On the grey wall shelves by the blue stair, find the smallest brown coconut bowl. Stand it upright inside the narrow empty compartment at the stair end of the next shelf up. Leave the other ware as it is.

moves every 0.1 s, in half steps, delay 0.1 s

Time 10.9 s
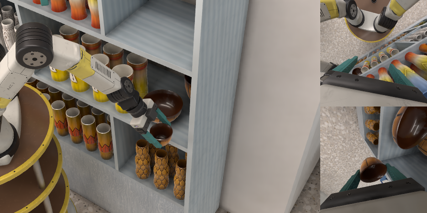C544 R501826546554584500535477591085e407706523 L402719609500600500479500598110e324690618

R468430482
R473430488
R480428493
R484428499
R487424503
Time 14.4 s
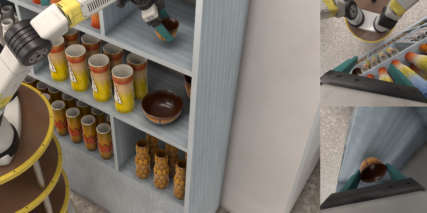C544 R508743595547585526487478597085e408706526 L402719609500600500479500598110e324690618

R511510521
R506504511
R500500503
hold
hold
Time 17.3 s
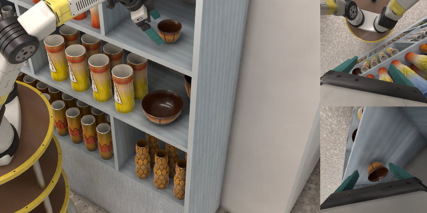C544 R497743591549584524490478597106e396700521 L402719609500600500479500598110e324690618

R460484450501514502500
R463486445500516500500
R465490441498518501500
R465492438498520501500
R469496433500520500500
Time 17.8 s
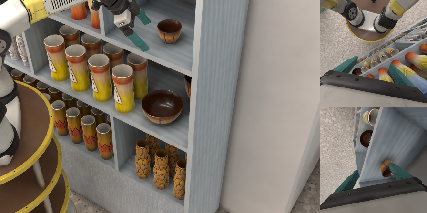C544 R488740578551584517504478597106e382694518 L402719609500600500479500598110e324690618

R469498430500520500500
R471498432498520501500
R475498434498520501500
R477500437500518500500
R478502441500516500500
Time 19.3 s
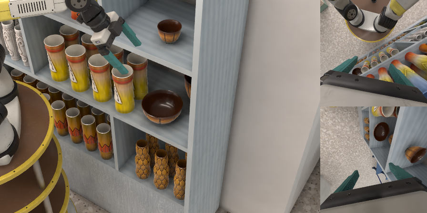C544 R478740549554584502532478592106e357689522 L402719609500600500479500598110e324690618

hold
hold
hold
hold
hold
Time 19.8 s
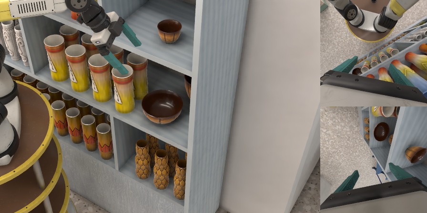C544 R478740549554584502532478592106e357689522 L402719609500600500479500598110e324690618

done
